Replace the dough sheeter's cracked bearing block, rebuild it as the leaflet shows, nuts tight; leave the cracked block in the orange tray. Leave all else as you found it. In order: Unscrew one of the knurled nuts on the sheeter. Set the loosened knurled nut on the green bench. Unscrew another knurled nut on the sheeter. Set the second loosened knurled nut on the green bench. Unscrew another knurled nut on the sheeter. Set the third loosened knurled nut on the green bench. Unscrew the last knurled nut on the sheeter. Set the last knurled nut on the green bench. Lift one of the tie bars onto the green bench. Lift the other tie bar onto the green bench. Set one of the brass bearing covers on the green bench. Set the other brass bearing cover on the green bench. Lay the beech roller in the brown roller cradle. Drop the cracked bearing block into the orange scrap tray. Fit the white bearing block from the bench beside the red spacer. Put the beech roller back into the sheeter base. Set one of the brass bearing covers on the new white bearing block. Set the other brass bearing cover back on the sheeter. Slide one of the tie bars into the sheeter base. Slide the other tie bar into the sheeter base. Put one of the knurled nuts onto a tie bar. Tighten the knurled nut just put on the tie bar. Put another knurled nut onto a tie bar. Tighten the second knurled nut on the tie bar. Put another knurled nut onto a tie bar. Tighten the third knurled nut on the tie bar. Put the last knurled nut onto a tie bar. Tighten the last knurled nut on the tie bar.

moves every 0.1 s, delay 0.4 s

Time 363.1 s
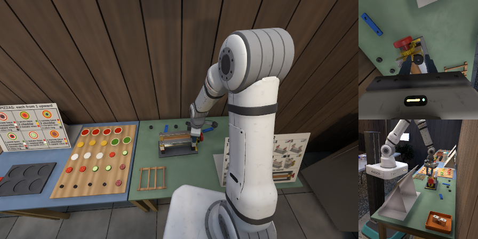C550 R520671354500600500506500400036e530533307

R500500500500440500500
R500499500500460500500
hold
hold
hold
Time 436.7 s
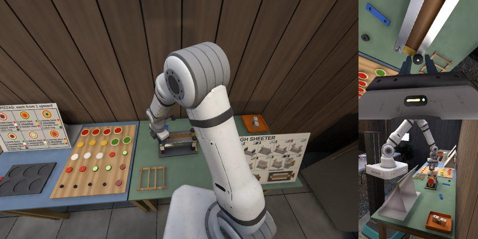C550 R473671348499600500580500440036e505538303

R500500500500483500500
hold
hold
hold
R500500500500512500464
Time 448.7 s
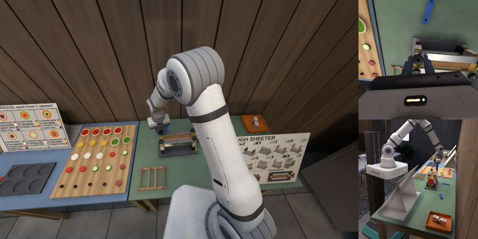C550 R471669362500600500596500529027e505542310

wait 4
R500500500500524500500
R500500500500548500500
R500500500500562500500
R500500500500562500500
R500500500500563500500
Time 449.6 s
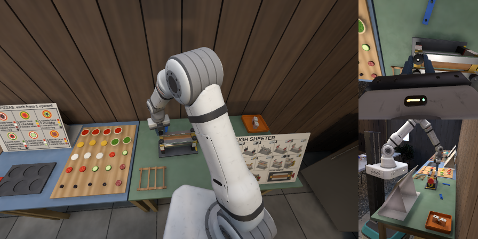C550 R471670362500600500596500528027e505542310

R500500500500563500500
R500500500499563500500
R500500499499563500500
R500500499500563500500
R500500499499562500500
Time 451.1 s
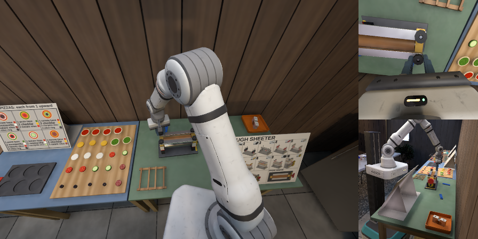C550 R471670362500600500402500480027e505542310

R500500500500563501500
R500500500500563500500
R500500500500563500500
R500500500500563501500
R500500500500563500500
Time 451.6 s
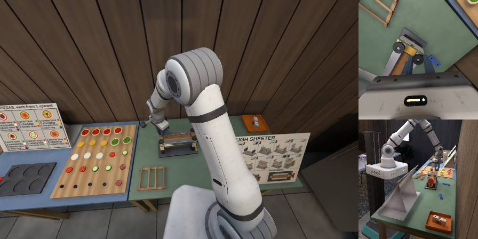C550 R472670362500600500446500584027e505542310

R500500500500557500514
R500500500500527500509
R500500500500492500500
R500500500500461500500
R500500500500445500500
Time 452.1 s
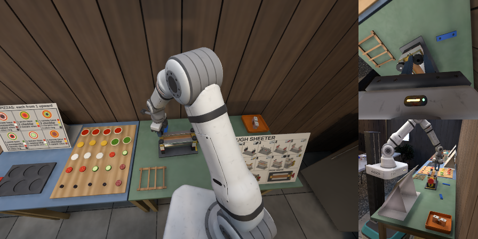C550 R471670362500600500547500588027e505542310

R500500500500437500500
R500500499500435500500
R500499499500435500500
R500499500500436500500
R500499500500436500500
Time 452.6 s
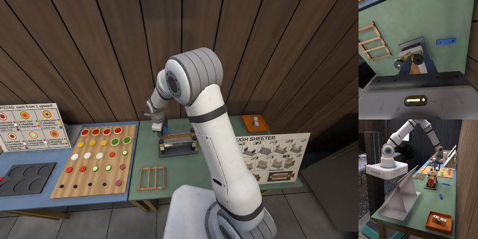C550 R471670362500600500490500600036e505543310

R500500500500436500500
R500500500500435500500
R500500500500435500500
R500500500500435500500
R500500500500436500500
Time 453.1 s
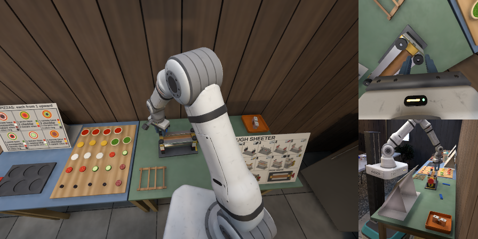C550 R472670362500600500411500545036e505542310

R500499500500436500500
R500499500500436500500
R500499500500435500500
R500500500500435500500
R500500500500436500500
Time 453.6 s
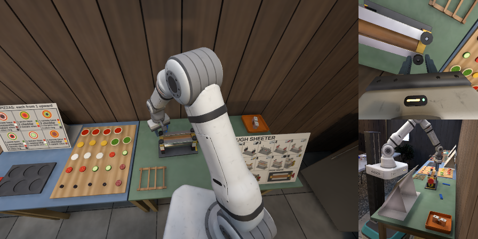C550 R471670362500600500428500431036e505542310

R500500500500436500500
R500500500500436500500
R500500499501435500500
R500500499501435501500
R500499499500436500500
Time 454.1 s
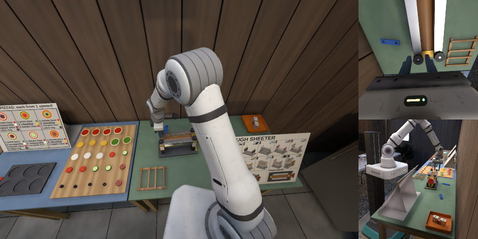C550 R471670362500600500519500402036e505542310

R500499500500436500500
R500500500500440500500
R500500500500460500500
R501499500500483500500
hold
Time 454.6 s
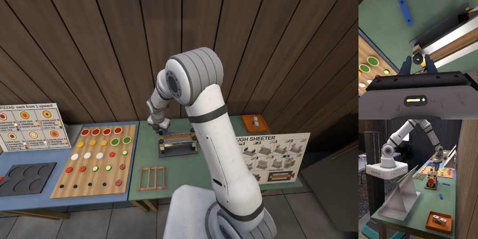C550 R471670362500600500599500485036e505542310

R500500500
hold
R500500500500507500464
R500500500500518500500
R500500500500533500500
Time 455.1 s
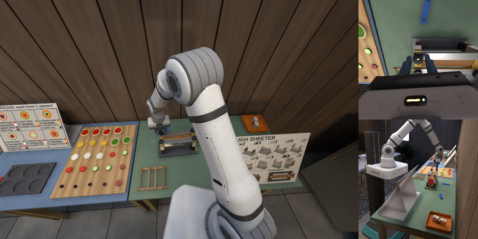C550 R471670362500600500598500521036e505542310

R500500500500549500500
R500500500500560500500
R501500500500564500500
R501500500500564500500
R501500500500565500500
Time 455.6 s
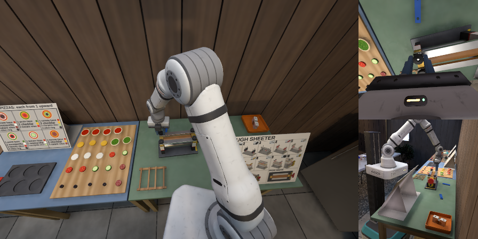C550 R471670362500600500598500479026e505542310

R501500500499565500500
R501500500499565500500
R501500500500564500500
R501500500500564500500
R501500499499564500500
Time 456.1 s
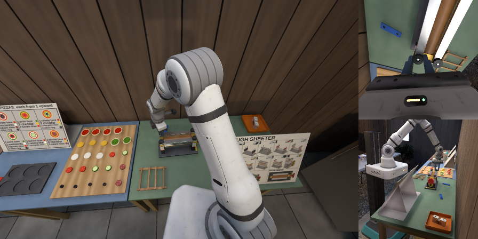C550 R471670362500600500524500403026e505542310

R501500499499565500500
R501500499499565500500
R501500499499565500500
R501500499499564500500
R501500499499564500500
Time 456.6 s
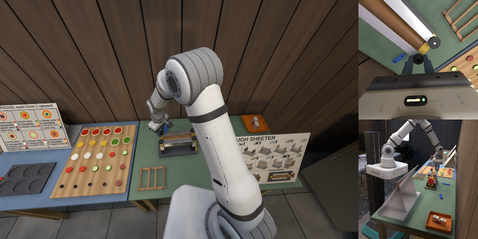C550 R471670363500600501424500435026e505542310

R500500499499565501500
R500500499500565501500
R500500499500565500500
R500500499500564500500
R500500499500564501500
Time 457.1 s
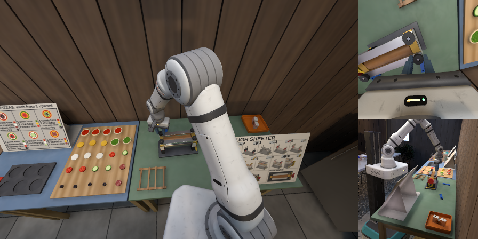C550 R472670362500600500408500540026e505543310

R500500499500565501500
R499500499500565500500
R499500499500565500500
R499500500500545500515
R499500500500510500510
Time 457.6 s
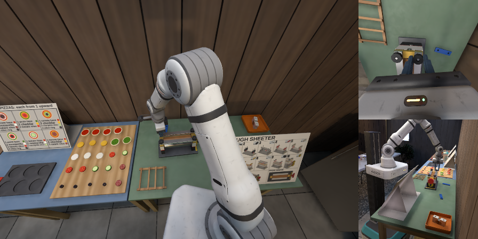C550 R472670362500600500496500600026e505542310

R499500500500475500500
R500499500500451500500
R500499500500439500500
R500499500500436500500
R500500500500436501500
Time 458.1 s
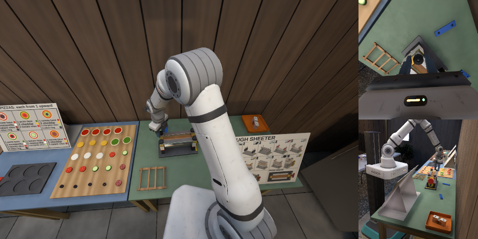C550 R471670362500600500541500591036e505543310

R500500500500436501500
R501500500500435500500
R500500500501435500500
R500500500500435500500
R500500500500436500500
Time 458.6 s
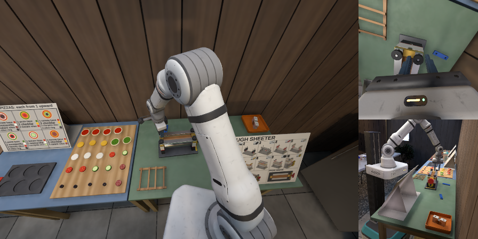C550 R471670362499600500439500579036e505542310

R500500500500436500500
R500500500500436500500
R500500499500435500500
R500500500501435500500
R500500500501436500500
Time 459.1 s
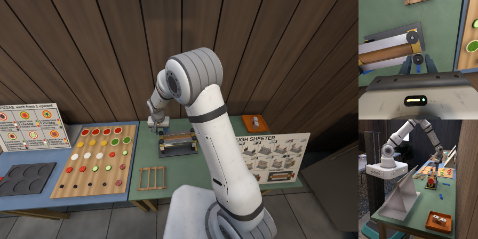C550 R471670362499600500402499480036e505543310

R500499500500436500500
R500500499500435500500
R500500500500435500500
R501500500501436500500
R501499500501436500500
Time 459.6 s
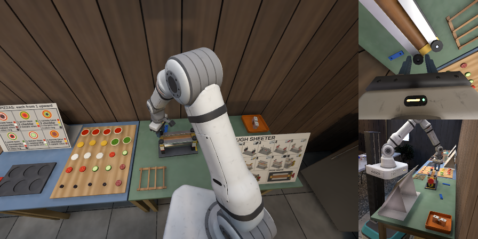C550 R471670362500600500475500403036e505543310

R500500500500436500500
R500499500500435500500
R500500500500435500500
R500500499500436500500
R500500499500449500500
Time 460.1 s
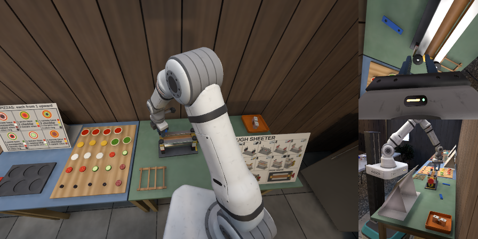C550 R471670362500600500576500435036e505542310

R500500500500473500500
hold
R500499500500499500500
hold
hold
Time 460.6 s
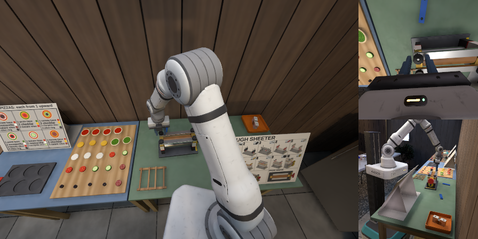C550 R471670362500600500598500518036e505543310

R500500500500512500464
R500500500500526500500
R500500500500543500500
R500500500500556500500
R500500500500563500500
R500500500500564500500
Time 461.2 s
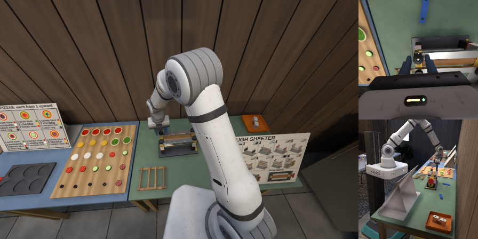C550 R471670362500600499600500505033e505543310

R501500500500564500500
R501500500500565500500
R501500500500565500500
R501500500500564500500
R501500499500564500500
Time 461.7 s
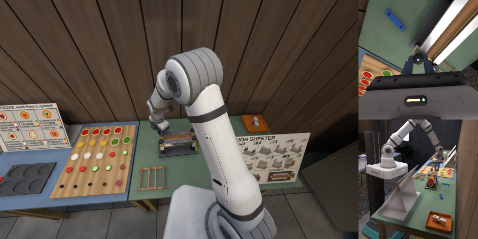C550 R471670362499600500555500417026e505542310

R501500499500565500500
R501500499499565500500
R501500499499564500500
R501500499499564500500
R500500499499565500500
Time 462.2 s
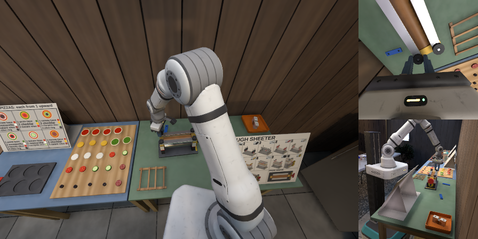C550 R471670362499600500449500414026e505542310

R500500499499565500500
R500500499500564500500
R500500499500564500500
R500500499500565500500
R499500499500565501500
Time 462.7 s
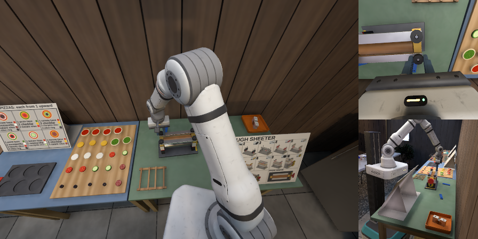C550 R471670362500600500400500508026e505543310

R499500499500565501500
R499500499500564501500
R499500499500564500500
R499500499500564500500
R499500499500559500514
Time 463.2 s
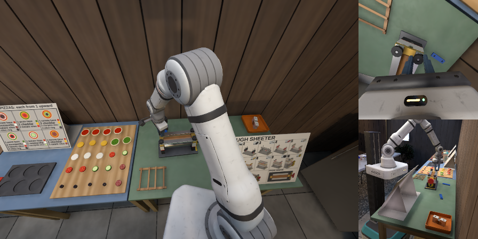C550 R471670362500600500464500593026e505543310

R499500500500528501510
R500500500500492501500
R500500500500461500500
R500500500500445500500
R499500500500437500500
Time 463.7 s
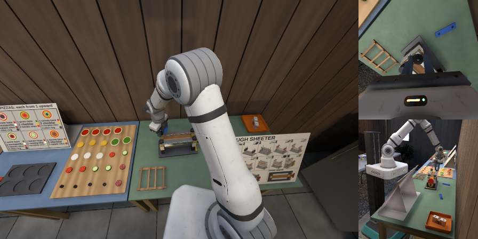C550 R471671362500600500554500584027e505543310

R500500500500436500500
R500499500500435500500
R500500500500435500500
R500500500500435500500
R500500500500436500500
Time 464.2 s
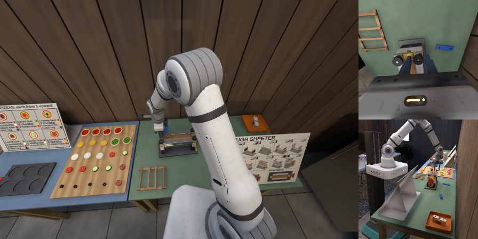C550 R471671362500600500468500595036e505543310

R500499500500436500500
R500499500500436500500
R500500500500435500500
R500500500500435500500
R500500499500436500500
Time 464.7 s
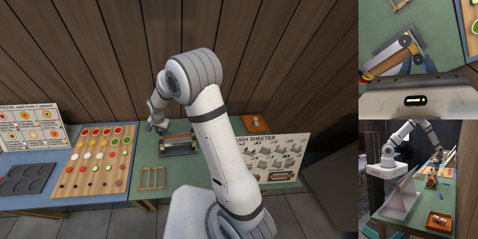C550 R471671362500600500403500524036e505543310

R500500499501436500500
R500500500501436500500
R500500500500435500500
R500500500500435500500
R501500500500436500500
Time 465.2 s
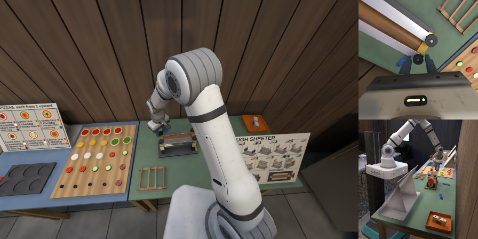C550 R471671362500600500445500417036e505543310

R501500500500436500500
R500500500500436500500
R500500500500435500500
R500499500500435500500
R500499500500436500500
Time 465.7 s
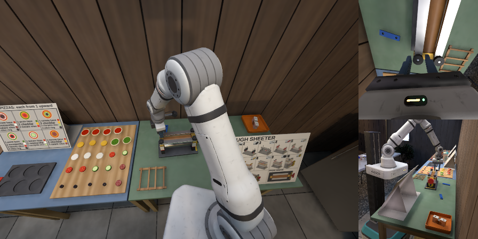C550 R471671362500600500540500409036e505543310

R500500500500440500500
R500500500500460501500
hold
R500500500501497500500
hold
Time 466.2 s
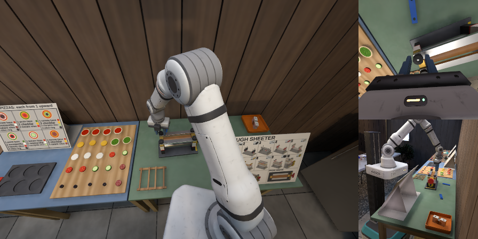C550 R471671362500600499600500506036e505543310

R500500499500500500500
hold
hold
hold
R500500500500512500464
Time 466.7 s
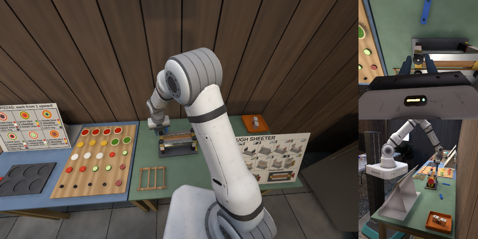C550 R471671362500600500598500521036e505543310

R500500500500526500500
R500500500500543500500
R500499500500555500500
R500500500500563500500
R500500500500564500500
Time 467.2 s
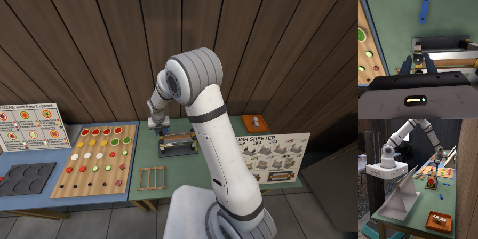C550 R471671362499600500600501505028e505543310

R501500500499565500500
R501500500499565500500
R501500500499565500500
R501500500499564500500
R501500499499564500500
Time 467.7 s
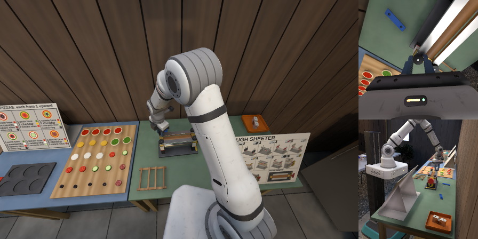C550 R471671362499600500564501423027e505543310

R501500499499564500500
R501500499499565500500
R501500499499565500500
R501500499499565501500
R501500499499564501500
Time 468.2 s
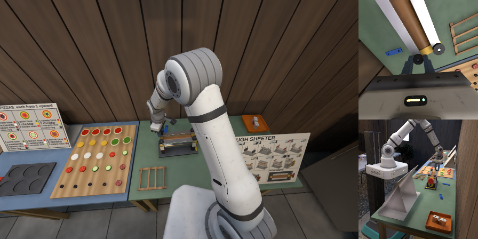C550 R471671363500600501459501409027e505543310

R500500499499564501500
R500500499499564501500
R500500499500565501500
R500500499500565501500
R500500499500565501500
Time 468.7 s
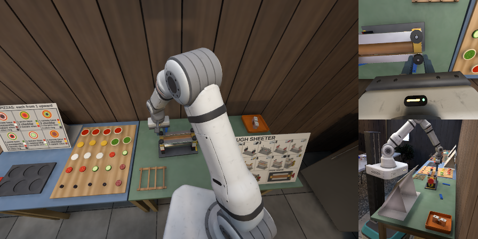C550 R472671362500600500400500496027e505543310

R500499499500564500500
R500499499500564500500
R500499499500565500500
R500499499500565500500
R500499500500559500514
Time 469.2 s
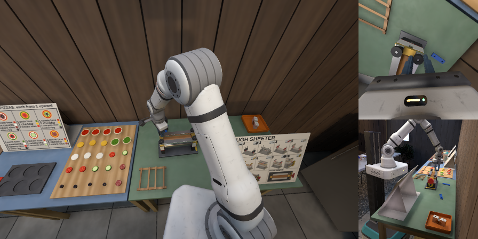C550 R472671362500600500463500593027e505543310

R500499500500528500509
R500499500500492500500
R500500500500461500500
R499500500500444500500
R500500500500437500500
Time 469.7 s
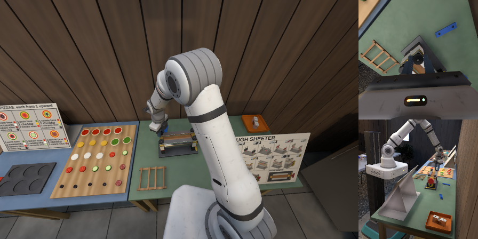C550 R471671362500600500554500584027e505543310

R500500499500436500500
R500500499500436500500
R500500500500435500500
R500499500500435500500
R500499500500435500500
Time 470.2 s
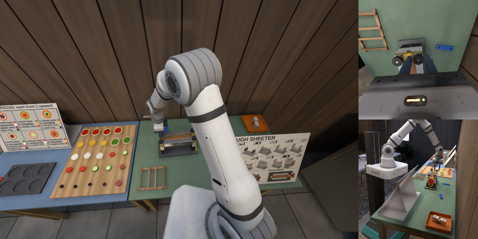C550 R471671362500600500469500595036e505543310

R500500500500436500500
R500500500500436500500
R500500500500436500500
R500499500500435500500
R500500500500435500500
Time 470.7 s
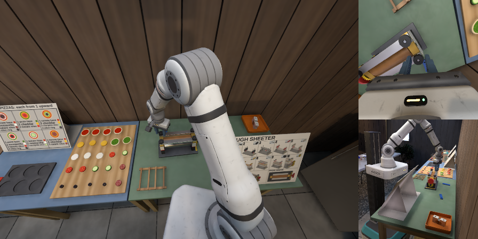C550 R471671362500600500403500524036e505543310

R500500500500436500500
R500500500500436500500
R500499500500436500500
R500499500500435500500
R501500500501435500500
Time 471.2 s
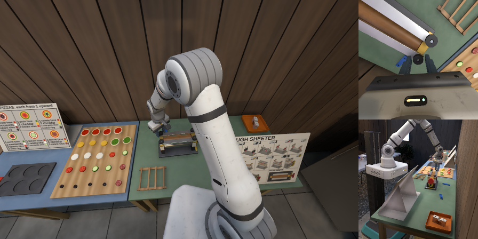C550 R471671362500600500445500417036e505543310

R500500500501435500500
R500500499500436500500
R500499500500436500500
R500500500500436500500
R500500500500436500500
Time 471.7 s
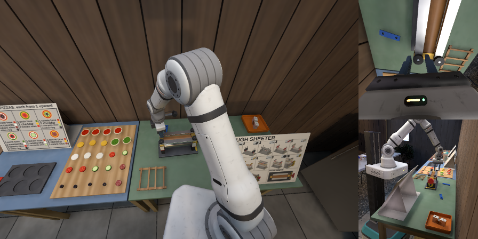C550 R471671362500600500551500414036e505543310

R500500500500440500500
R500500500500460500500
R500499500500483501500
hold
hold
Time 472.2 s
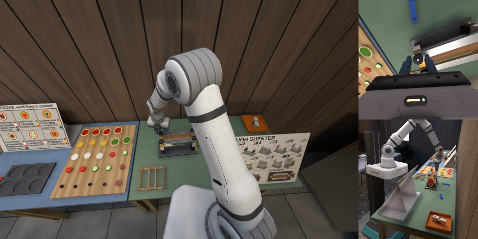C550 R471671362500600500600500496036e505543310

hold
R500500500500512500464
R500500500500525499500
R501500500500542499500
R500500500500554500500
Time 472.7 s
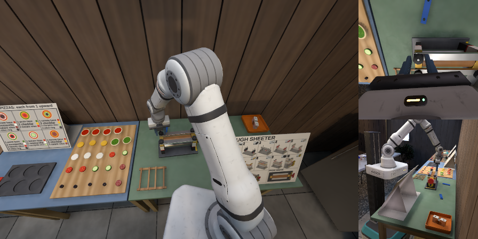C550 R471671362499600499598501520036e505543310

R500500500500562500500
R500500500500563500500
R500500500500563500500
R500500500500563500500
R500500500500563500500
